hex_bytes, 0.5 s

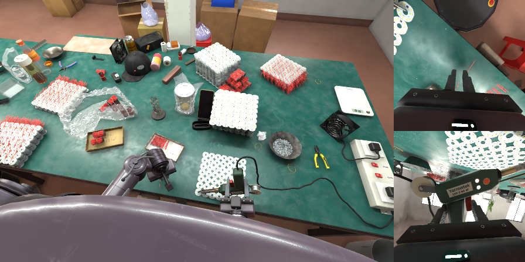R 153 675 191, 15 23 96, -95 30 8, 54. L -146 784 246, -4 100 3, -91 -2 -41, 15. Base. Head 12 58. Camera 1567, 0 85 53, 100 0 0

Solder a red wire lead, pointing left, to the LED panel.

7FE80480280080080098C6DF8C481184C863BC2DD1800800800800800
